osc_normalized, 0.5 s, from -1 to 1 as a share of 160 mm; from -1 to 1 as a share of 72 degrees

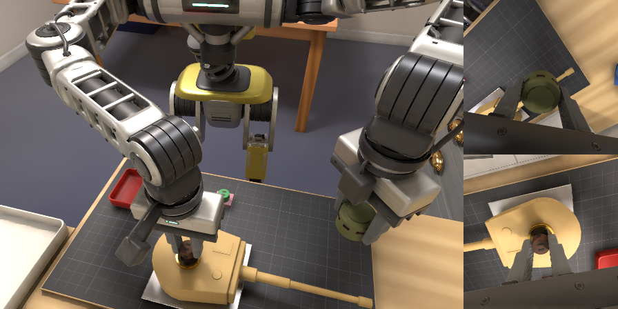R 541 23 111, 0 1 -100, -11 -99 -1, 22. L 508 263 181, 0 1 -100, 85 53 0, 48. Base. Camera 765 118 555, -69 -8 -72, -11 99 0

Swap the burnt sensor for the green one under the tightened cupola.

[-0.002, -0.005, 0.035, 0.000, 0.000, 0.000, 1.00, 0.000, 0.000, 0.000, 0.000, 0.000, 0.000, 0.30, 0.000, 0.000, 0.000]
